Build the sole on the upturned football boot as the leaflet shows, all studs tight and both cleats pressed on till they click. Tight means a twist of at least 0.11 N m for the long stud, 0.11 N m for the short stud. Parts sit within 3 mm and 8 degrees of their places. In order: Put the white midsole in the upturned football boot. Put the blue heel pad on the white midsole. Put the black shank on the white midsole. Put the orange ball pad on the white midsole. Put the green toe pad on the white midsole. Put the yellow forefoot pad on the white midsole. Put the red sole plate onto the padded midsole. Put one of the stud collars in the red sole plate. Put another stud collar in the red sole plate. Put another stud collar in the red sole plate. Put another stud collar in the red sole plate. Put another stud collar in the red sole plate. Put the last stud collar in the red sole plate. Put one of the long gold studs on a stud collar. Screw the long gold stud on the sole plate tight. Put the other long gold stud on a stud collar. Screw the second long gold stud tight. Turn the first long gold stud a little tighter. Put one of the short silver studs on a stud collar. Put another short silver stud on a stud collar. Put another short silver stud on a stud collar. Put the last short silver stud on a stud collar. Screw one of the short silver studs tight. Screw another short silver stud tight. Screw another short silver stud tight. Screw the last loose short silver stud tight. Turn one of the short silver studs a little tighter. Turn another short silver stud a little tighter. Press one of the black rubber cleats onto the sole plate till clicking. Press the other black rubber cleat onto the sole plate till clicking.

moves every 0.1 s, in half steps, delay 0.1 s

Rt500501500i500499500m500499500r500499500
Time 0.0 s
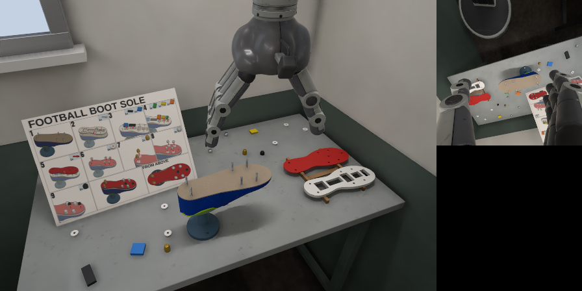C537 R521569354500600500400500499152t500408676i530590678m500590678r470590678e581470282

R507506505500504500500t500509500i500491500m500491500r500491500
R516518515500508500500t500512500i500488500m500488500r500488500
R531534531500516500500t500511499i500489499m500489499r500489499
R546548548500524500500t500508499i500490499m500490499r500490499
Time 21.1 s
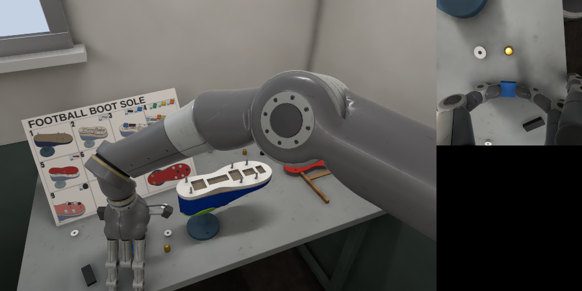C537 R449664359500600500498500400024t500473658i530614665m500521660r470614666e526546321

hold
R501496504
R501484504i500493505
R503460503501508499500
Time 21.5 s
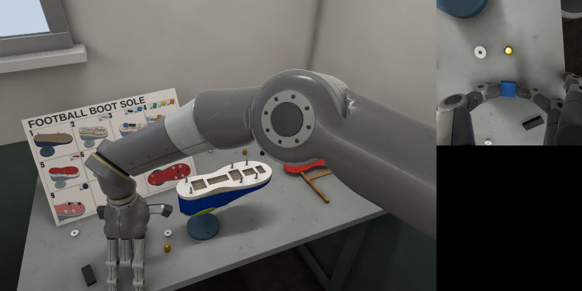C537 R449663359500600499498499400023t500474658i530610668m500520660r470611668e527546321

R508430500500522500500
R515408505500534500500
R521400511499542499500t500504498i500501499
R521396508496546498500
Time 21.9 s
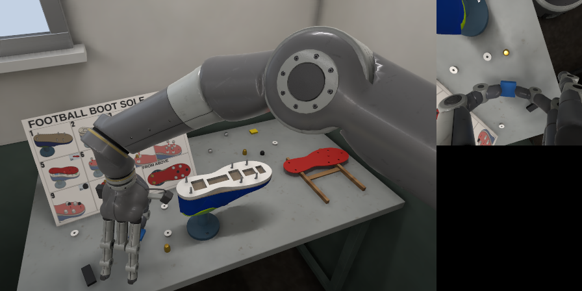C537 R451647360500600500479500402023t500474658i530605672m500520660r470607671e529535321

R522394507496548498500
R526396508497548497500i500499500
R535402512496548498500
R550414520496548498500
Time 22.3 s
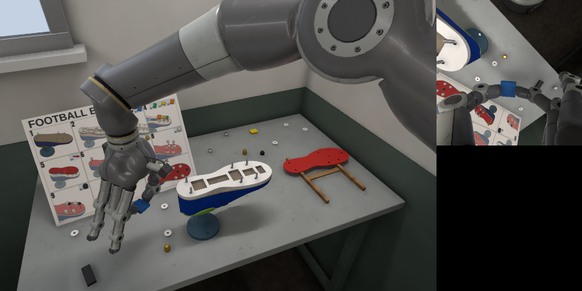C537 R456624362500600498446498416023t500474658i530605671m500520660r470607671e535520318

R571432528496548498500
R586460536496548498500
R594492539496546498500
R590516537497542500500
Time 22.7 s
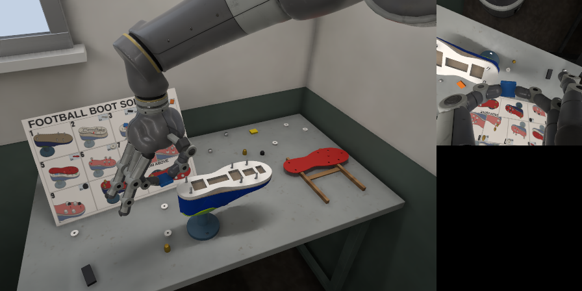C537 R473612368499600496419497442023t500474658i530604671m500520660r470607671e546507317

R573528534497538500500
R551528524497528500500
R532522514499516499500
R517512507
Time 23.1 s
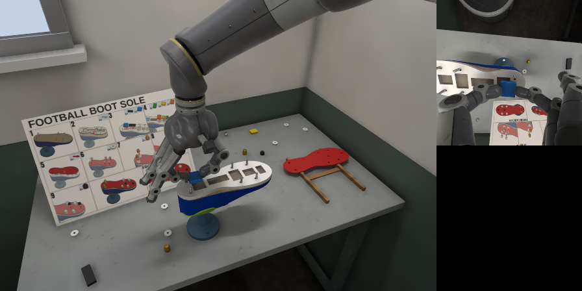C537 R487618375497600495407495464023t500474658i530604671m500520660r470607671e554503320

R507504502500502500500i500499501m500495498r500505496
R501500501t500505498i500496502m500494498r500504497
Ri500494503r500502498
Ri500494503r500502499
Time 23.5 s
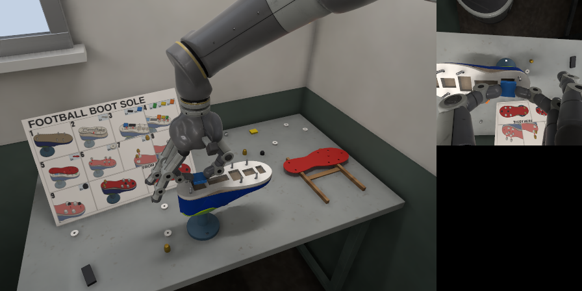C537 R488619376497600495406496466023t500474658i530602673m500520660r470607671e555503320

Ri500495503
hold
hold
R500502500
R499506501500500497500
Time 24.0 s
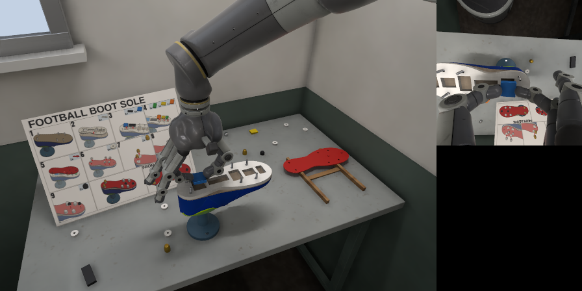C537 R488619375497600495406496465023t500474658i530596676m500521660r470608670e555503320

R499510501502500496500
R499512501502500496500
R501512501502500496500
R501510501
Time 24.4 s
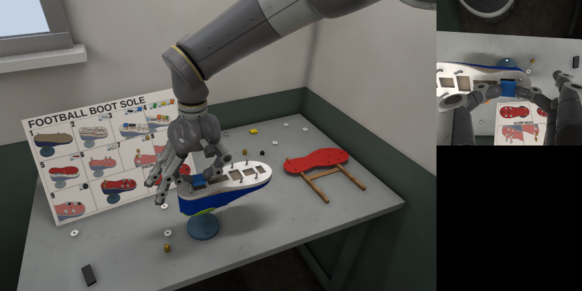C537 R488620376499600495406498465023t500474658i530596676m500521660r470609670e553505321

R499510501500500497500
R499510501500500497500
R500508503
R501506504
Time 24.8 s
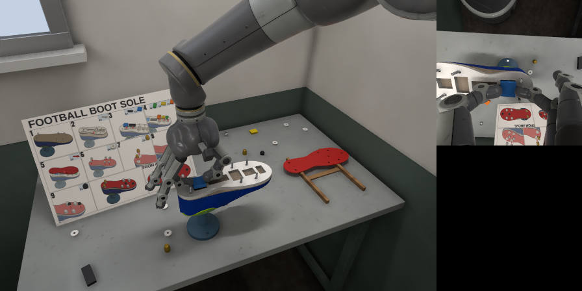C537 R488623376502600496406500465023t500474658i530596676m500521660r470609670e551507321

hold
R503502506
R504502507
R504502507503500497500
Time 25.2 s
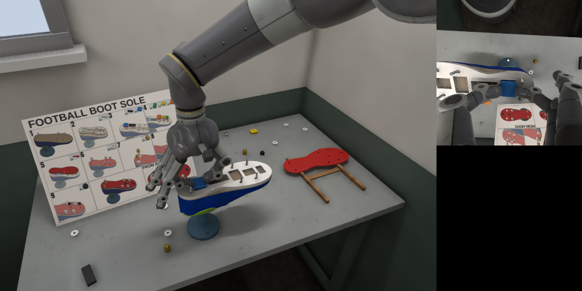C537 R488624377502600496406501465023t500474658i530596676m500521660r470609670e551507322

R503502506507500496500
R500502503507500496500
R499502501507500496500
hold
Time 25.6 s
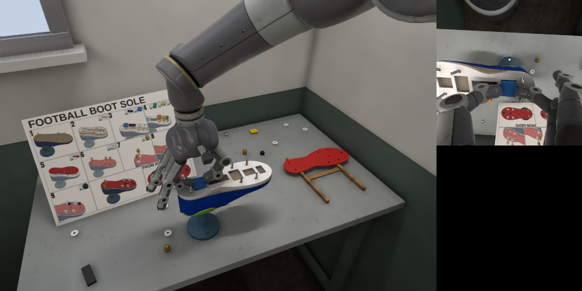C537 R488624377504600499406503465023t500475658i530596676m500521660r470609670e550507320

hold
hold
hold
hold
R500490503504500499500
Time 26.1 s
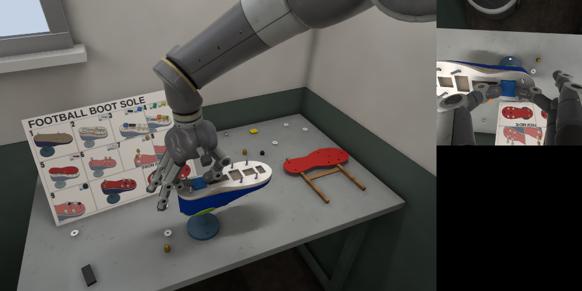C537 R488624377505600501406505465023t500474659i530596676m500521660r470609670e549506319

R501480504507500496500
R500480503507500496500
R499486499507500496500
hold
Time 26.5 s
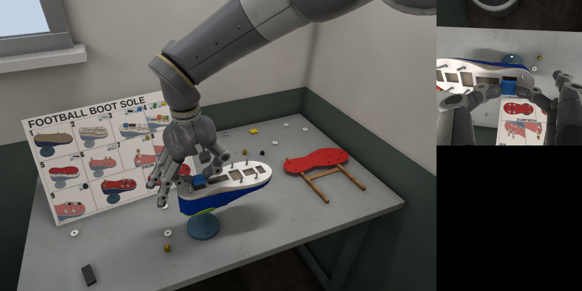C537 R488621377507600505406508466023t500475658i530596676m500520660r470609670e548504317

hold
hold
hold
hold
R500498497504500502500
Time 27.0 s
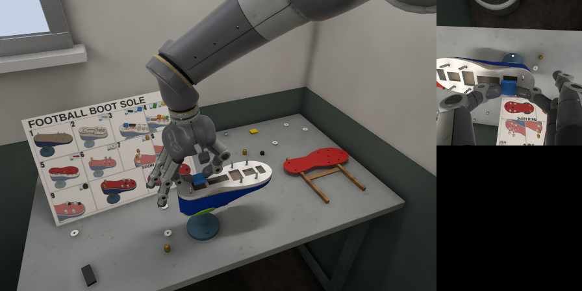C537 R488620377508599507407510466023t500475658i530596676m500520660r470609670e548504316

R500500497507498505500
R502500496512498508500
R503500497517498509500
R502498496517498509500
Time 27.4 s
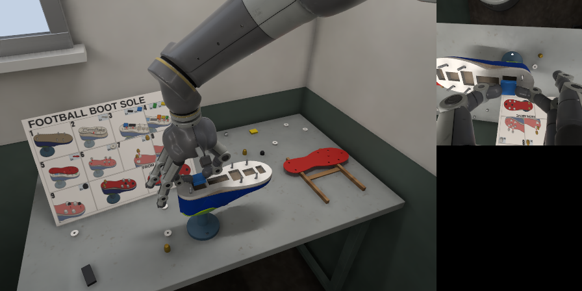C537 R488620377505599512407509466023t500475658i530596676m500520660r470609670e549501314

R502498496514498506500
R501498499510498505500
R501498499506498503500
R501500499
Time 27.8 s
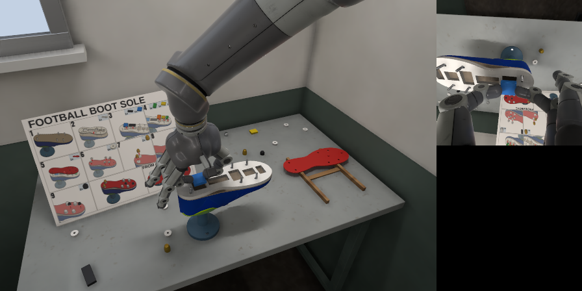C537 R488620376500598522407508465023t500475658i530596676m500520660r470609670e550496309

hold
hold
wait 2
R501502501
R501508501
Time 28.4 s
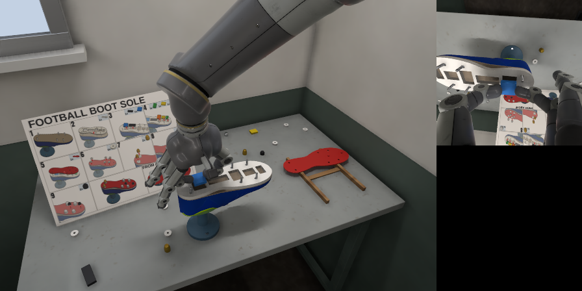C537 R488620376499597523407507465023t500475658i530596676m500520660r470609670e551495309

R501512501500502500500
R501512501499502499500
R499510501
R499508501
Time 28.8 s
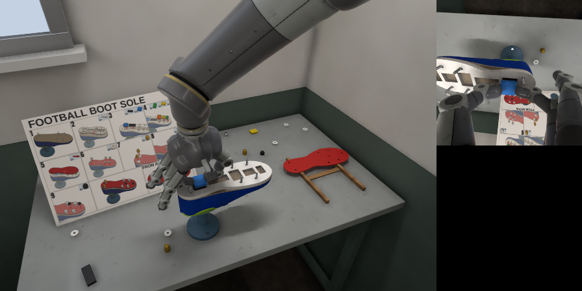C537 R488622377499597523406507465023t500475658i530596676m500520660r470609670e550497310

R500506500
R500502497
R499502496
R497502494
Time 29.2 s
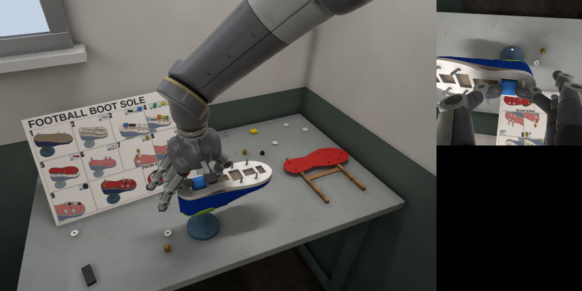C537 R488623377499597523406508465023t500475658i530596676m500521660r470609670e549497310

R497502494499500501500
R500502497494500503500
R500502500491500505500
R501504501493500504500
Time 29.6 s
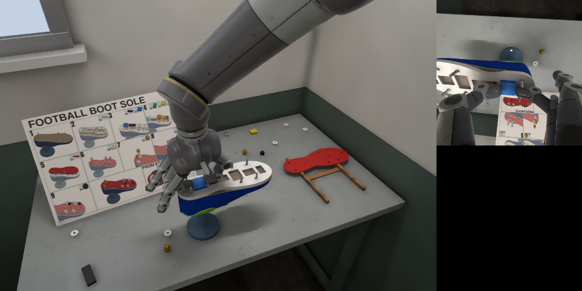C537 R488624376499598521406506465023t500474658i530596676m500520660r470609670e550497311

R501504501494500503500
hold
hold
hold
